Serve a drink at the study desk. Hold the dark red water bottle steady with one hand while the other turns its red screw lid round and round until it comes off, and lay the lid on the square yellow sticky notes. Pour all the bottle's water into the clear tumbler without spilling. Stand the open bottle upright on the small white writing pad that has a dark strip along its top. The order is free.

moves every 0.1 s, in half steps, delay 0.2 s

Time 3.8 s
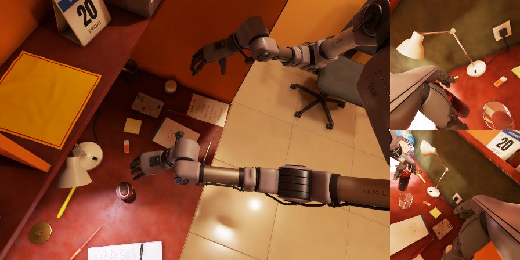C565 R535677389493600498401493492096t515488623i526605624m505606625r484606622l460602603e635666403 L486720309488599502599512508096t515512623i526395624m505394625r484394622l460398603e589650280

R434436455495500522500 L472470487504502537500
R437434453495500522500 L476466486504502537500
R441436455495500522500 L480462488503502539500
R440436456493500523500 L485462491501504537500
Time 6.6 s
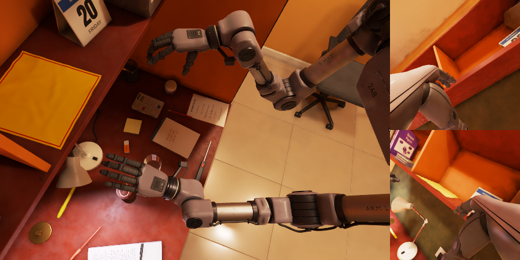C565 R499642364453587486413452495096t515488623i526605624m505606625r484606622l460602603e602665361 L470662293409525533528596505096t515512623i526395624m505394625r484394622l460398603e598659265

L508502504522528485500
L508504501522526483500
L509506498525524480500
L506508495524522479500
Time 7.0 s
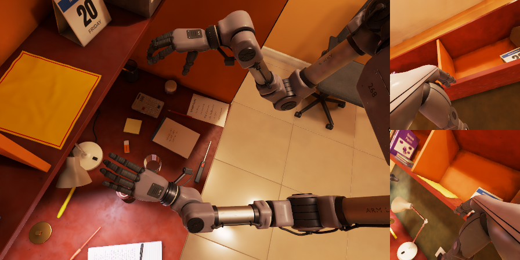C565 R499642364453587486413452495096t515488623i526605624m505606625r484606622l460602603e602665361 L472663294420526555539591514096t515512623i526395624m505394625r484394622l460398603e598660263

L505506493523520477500
L505506491521516475500
L506506488522514473500
L504506486523514471500
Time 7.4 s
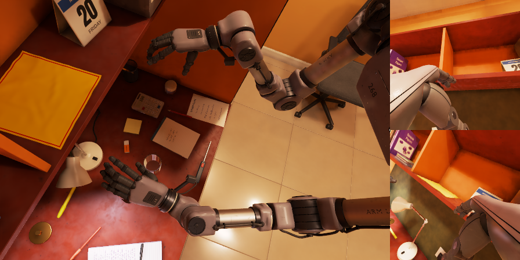C565 R499642364453587486413452495096t515488623i526605624m505606625r484606622l460602603e602665361 L474664293434528570556580521096t515512623i526395624m505394625r484394622l460398603e598660262

L502504483523512471500
L502504480522510470500
L503502478522506470500
L501502476524504469500
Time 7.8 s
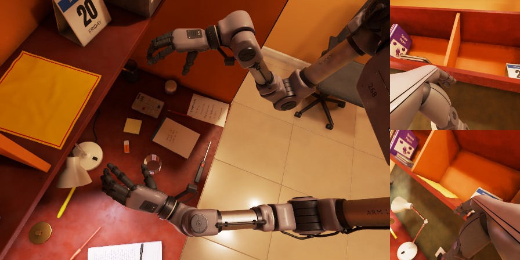C565 R499642364453587486413452495096t515488623i526605624m505606625r484606622l460602603e602665361 L475665290447528580573562527096t515512623i526395624m505394625r484394622l460398603e598660261

L500500474522500470500
L498498471524498469500
L498496468524496469500
L497492464523494471500
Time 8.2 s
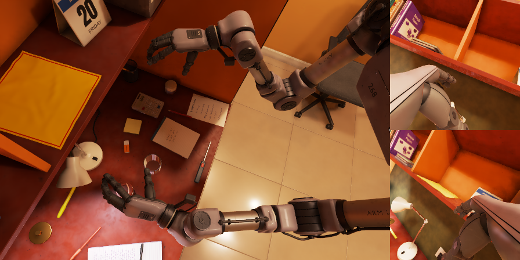C565 R499642364453587486413452495096t515488623i526605624m505606625r484606622l460602603e602665361 L476665285454525585586539534096t515512623i526395624m505394625r484394622l460398603e599660261

L496488460523492471500
L495484458524490473500
L497476454521488475500
L498470453519486479500
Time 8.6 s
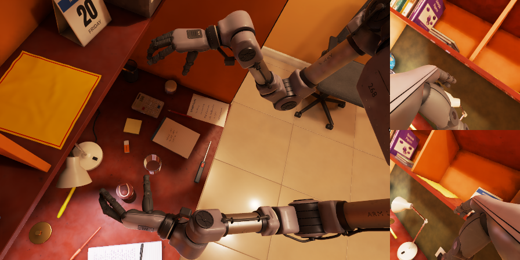C565 R499642364453587486413452495096t515488623i526605624m505606625r484606622l460602603e602665361 L475663277455520587589513543096t515512623i526395624m505394625r484394622l460398603e599660259

L501470463513490487500
L503474478505496493500
L501484489502498499500
hold
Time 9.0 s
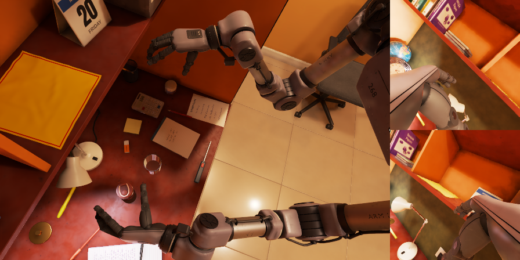C565 R499642364453587486413452495096t515488623i526605624m505606625r484606622l460602603e602665361 L475657269451517585587500550096t515512623i526395624m505394625r484394622l460398603e600660257

hold
hold
R500502500 L500504500
R500508500e499508498 L500510500e500510500
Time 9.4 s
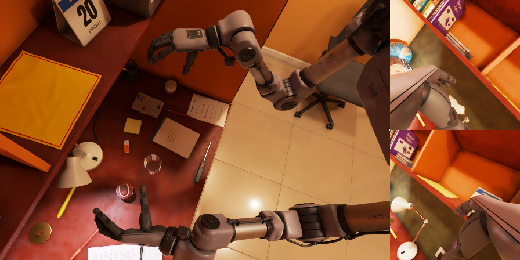C565 R499642364453587486413452495096t515488623i526605624m505606625r484606622l460602603e602665361 L475656268450517585586500550096t515512623i526395624m505394625r484394622l460398603e600660257

R500518500e499518498 L502516499e500518500
R500524500e498526497 L500524500e500526500
R500528500e499530498 L500528500e500530500
R500536500e499536498 L500536500e500538500
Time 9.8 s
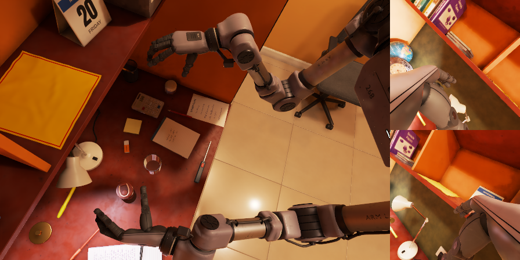C565 R499645364453587486413452495096t515488623i526605624m505606625r484606622l460602603e602669361 L475659268450517585586500550096t515512623i526395624m505394625r484394622l460398603e600664257

R500544500e502542499 L501542502e500542500
R500550500e504544499 L500550500e500544500
R500552500e506546501 L500554500e500544500
R500550500e504544499 L500550500e500544500
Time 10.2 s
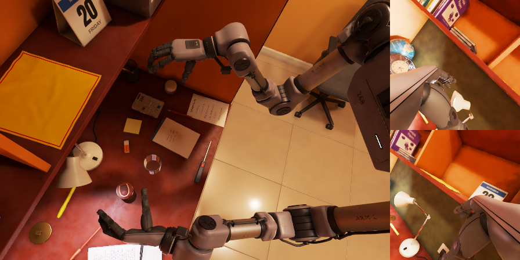C565 R499654364453587486413452495096t515488623i526605624m505606625r484606622l460602603e602677361 L475668268450517585586500550096t515512623i526395624m505394625r484394622l460398603e600672257

R500546500e503542500 L500544500e500542500
R500542500e502542499 L500542500e500542500
R500542500e500542500 L500544500e500544500
R500538500e497542500 L500540500e500542500
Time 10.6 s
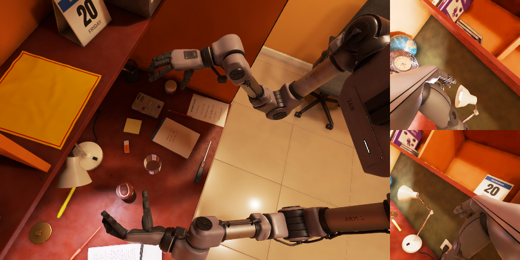C565 R499665363453587486413452495096t515488623i526605624m505606625r484606622l460602603e603687361 L475678268450517585586500550096t515512623i526395624m505394625r484394622l460398603e600681257

R500540500e499540498 L500538500e500542500
R500544500e502542499 L500542500e500542500
R500544500e500542500 L500544500e500542500
R500540500e497540500 L500540500e500542500
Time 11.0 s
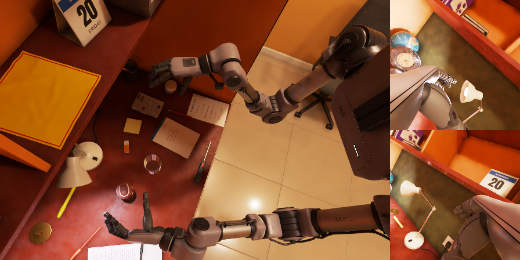C565 R499674363453587486413452495096t515488623i526605624m505606625r484606622l460602603e603695361 L475687268450517585586500550096t515512623i526395624m505394625r484394622l460398603e600690257

R500542500e500542500 L500542500e500542500
R500542500e500542500 L500544500e500542500
R500540500e499540498 L500542500e500542500
R500540500e499542498 L500540500e500542500
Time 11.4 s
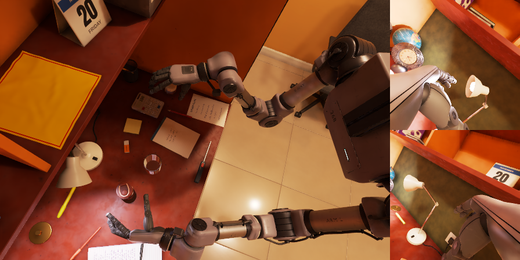C565 R499682363453587486413452495096t515488623i526605624m505606625r484606622l460602603e603704361 L475696268450517585586500550096t515512623i526395624m505394625r484394622l460398603e600699257

R500540500e499542498 L500538500e500542500
R500544500e500544500 L500544500e500542500
R500544500e500542500 L500544500e500542500
R500542500e500542500 L500540500e500542500
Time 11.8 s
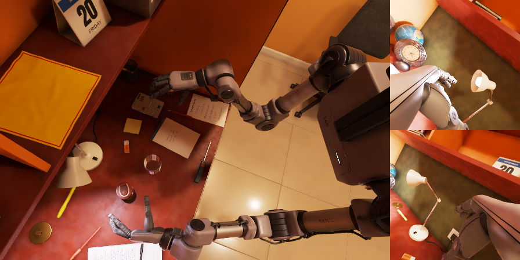C565 R499691363453587486413452495096t515488623i526605624m505606625r484606622l460602603e603713361 L475705268450517585586500550096t515512623i526395624m505394625r484394622l460398603e600708257

R500538500e497542500 L500538500e500542500
R500542500e499542498 L500542500e500542500
R500542500e500542500 L500542500e500542500
R500544500e500542500 L500544500e500542500
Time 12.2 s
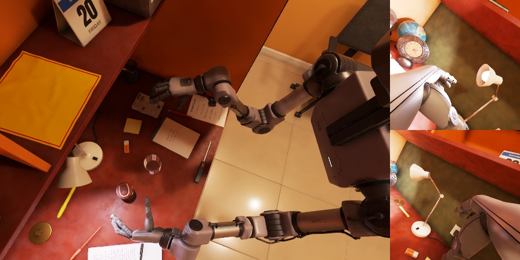C565 R499700363453587486413452495096t515488623i526605624m505606625r484606622l460602603e603722361 L475714268450517585586500550096t515512623i526395624m505394625r484394622l460398603e600717257

R500540500e499542498 L500542500e500542500
R500542500e500542500 L500542500e500542500
R500542500e500542500 L500542500e500542500
R500542500e500542500 L500542500e500542500
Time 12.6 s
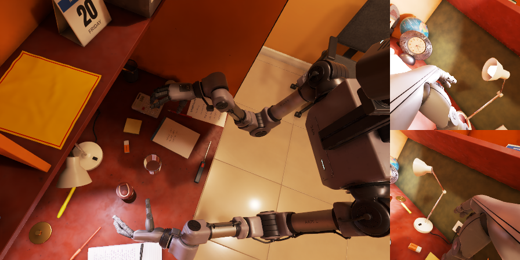C565 R499709363453587486413452495096t515488623i526605624m505606625r484606622l460602603e603731361 L475723268450517585586500550096t515512623i526395624m505394625r484394622l460398603e600726257

R500544500e500544500 L500544500e500544500
R500544500e500544500 L500542500e500542500
R500542500e500542500 L500542500e500542500
R500542500e500542500 L500542500e500542500
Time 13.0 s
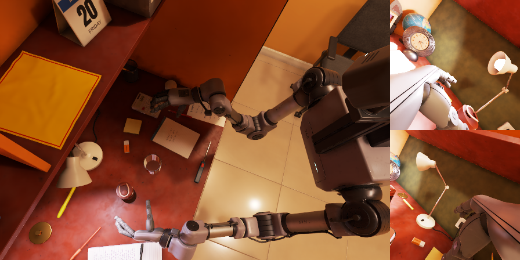C565 R499718363453587486413452495096t515488623i526605624m505606625r484606622l460602603e603740361 L475732268450517585586500550096t515512623i526395624m505394625r484394622l460398603e600735257

R500542500e500542500 L500542500e500542500
R500540500e500542500 L500542500e500542500
R500540500e499542498 L500540500e500542500
R500534500e494540499 L500536500e498542501
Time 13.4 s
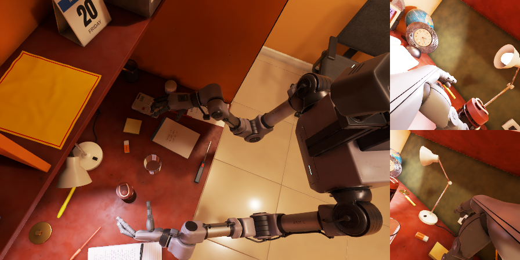C565 R499727363453587486413452495096t515488623i526605624m505606625r484606622l460602603e603749361 L475741268450517585586500550096t515512623i526395624m505394625r484394622l460398603e600744257

R500530500e492538499 L500528500e498540501
R500522500e494528499 L500520500e498530501
R500516500e499518498 L500514500e498518501
L500508500
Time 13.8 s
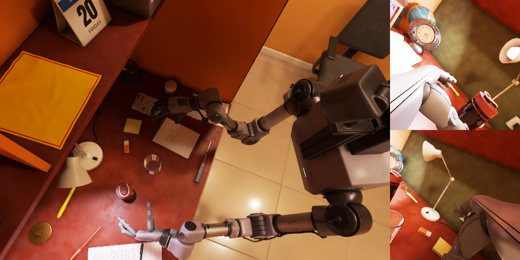C565 R499733363453587486413452495096t515488623i526605624m505606625r484606622l460602603e602757361 L475747268450517585586500550096t515512623i526395624m505394625r484394622l460398603e600752257

hold
hold
hold
L493506511t500498501i500502501m500502500r500502500l500502501
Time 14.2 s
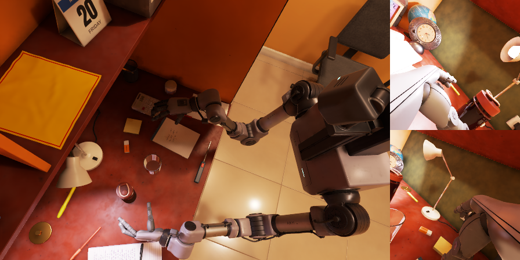C565 R499734363453587486413452495096t515488623i526605624m505606625r484606622l460602603e602757361 L475748268450517585586500550096t515512623i526395624m505394625r484394622l460398603e600753257

L484510525t500496501i500505501m500505500r500505500l501503502
L477514541m500505500
L471518551t500495501i500505500m500505500r500505500l501502501
L468518556t500493501i500502500m500501500l501503501
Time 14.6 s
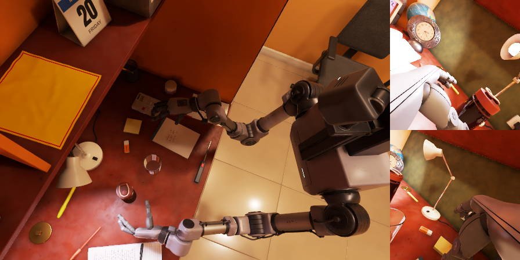C565 R499734363453587486413452495096t515488623i526605624m505606625r484606622l460602603e602757361 L472750273451517585586500550095t515508624i525399626m505398625r484398622l461401605e597751260

L465518559t500482502i499508501m500504500
L465518556497500500500t500499500i500501500m500501500
L467516552t500505499i500499500m500501500
L472512542
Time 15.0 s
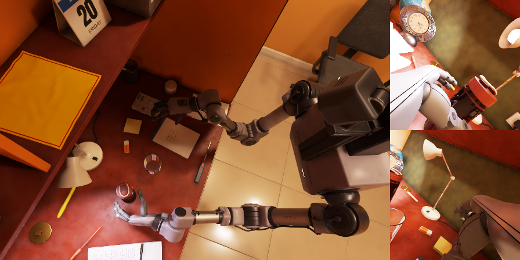C565 R499734363453587486413452495096t515488623i526605624m505606625r484606622l460602603e602757361 L465754285451517585587500550078t515496626i525406626m505402625r485401622l462407608e591747268

L481510531
L492506516
L498502504
hold
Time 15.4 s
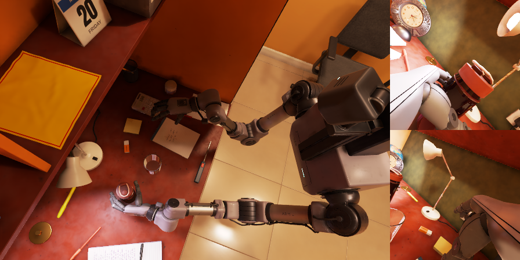C565 R499734363453587486413452495096t515488623i526605624m505606625r484606622l460602603e602757361 L461755292451518585587500550088t515504625i525402626m505402625r485401622l462407608e587743271

hold
R497500500499502498500t500501501i500499501m500498500r500498500l500499501 Lt500499500m500502500r500502500l501503501
R494502499496504495500t500504501i500495501m500495500r500495500l501497502 Lt500495500i500504500m500505500r500505500l501506502
R489502496492506493500m500495500 Lm500505500l501506501
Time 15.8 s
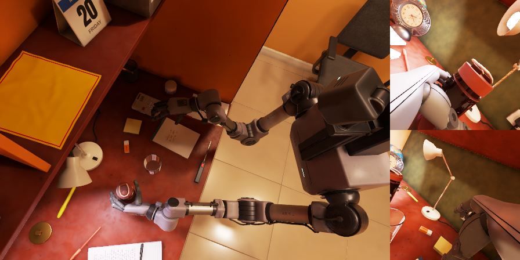C565 R499734363453587486412452495096t515488623i526605625m505606625r484606622l460602603e602757361 L461756292451518585586500550087t515504625i525402626m505402625r485402622l463409608e587743271

R484500492491510492500t500504501i500497500m500495500r500495500l501497501 Lt500496500m500505500r500505500l501504500
R480502491487512487500t500505500i500501499m500495500r500496500l501497502 Lt500496500i500503500m500505500r500505500l500499499
R476502489483514485500t500504500i500503498m500497500 Lt500496500i500503500m500505500r500505500l499494498
R474502490483516485500 Lt500496500i500503500m500505500r500505500
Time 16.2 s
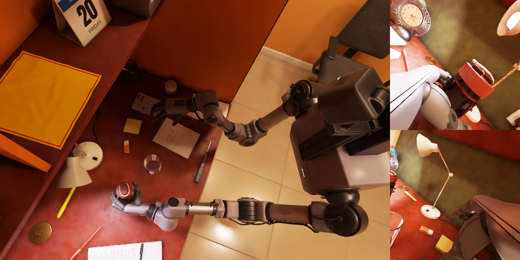C565 R496735362458589482409458504088t515494624i525595627m505599625r485599622l462596606e598755358 L461756292451518585586500550076t515498625i525407626m505409625r485408622l465419611e587743271

R473500488483516485500 Lt500496500i500503500m500505500r500505500
R472502487483516482500i501505498 Lt500496500i500503500m500505500r500505500l499496499
R472502487483516482500t500506501i501506498m500498500 Lt500496500i500503500m500505500r500505500
R473502488485518484500t499500500i501507498m500499500l500502499 Lt500496500i500503500m500505500r500505500
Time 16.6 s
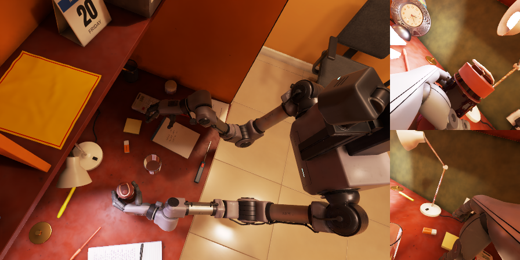C565 R491735359466591475407471520085t515496624i525595627m505598625r485598622l462596606e590751356 L461756292451518585586500550065t515493625i524411626m505415625r486415622l464415610e587743272

R476500489483518485500t500499500i500504498l500500501 Lt500496500i500503500m500505500r500505500
R477498487483520485500i500502499m500501500 Lt500501500i500503500m500505500r500505500
R477496487485518484500i500502499 Li500504500m500505500r500505500
R477494487485520484500i500503498 Li500504500m500505500r500505500
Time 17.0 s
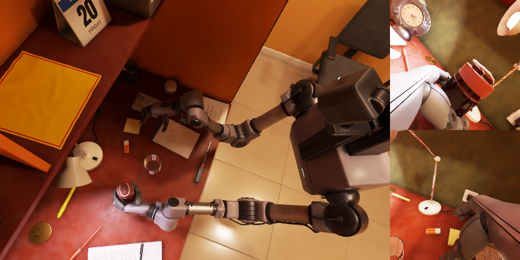C565 R486735356473591468408485535084t515497624i525596627m505597625r485598622l462596606e584746354 L461756292451518585586500550057t515490625i524415626m505422625r486421622l463412609e587743272

R477492490486520486500i500504498 Li500504500m500505500r500505500
R478492489487520487500t500501500i501507498 Li500504500m500505500r500501500
R477492487487522487500t500510501i501504499m500497500 Li500505500m500505500r500499500
R480490488487522487500t500518501i500498500m500495500 Li500505500m500505500
